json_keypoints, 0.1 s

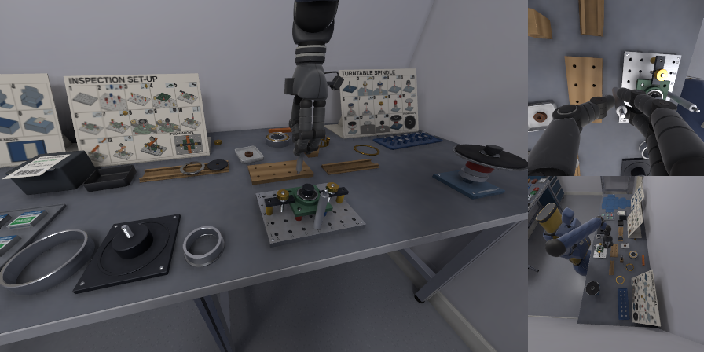R 552 -125 127, -8 0 -100, -98 -16 8, 1, tips 0 -12 176, 15 10 177, -15 12 178. Base. Head -3 34. Camera 142 -8 317, 83 -4 -56, -5 -100 0
{"arm": {"points": [561.4, -124.5, 246.3, 562.2, -123.2, 125.9, 541.3, -126.6, 127.6], "thumb": [0.0, -12.5, 175.9], "index": [15.2, 10.2, 177.3], "middle": [-15.2, 12.3, 177.8]}, "base": [0.0, 0.0, 0.000], "head": [-0.053, 0.594]}

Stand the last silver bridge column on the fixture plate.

{"arm": {"points": [537.6, -117.5, 244.1, 536.9, -115.9, 123.7, 517.2, -119.2, 125.4], "thumb": [0.0, -6.0, 173.4], "index": [15.2, 7.0, 175.9], "middle": [-15.2, 6.3, 175.3]}}
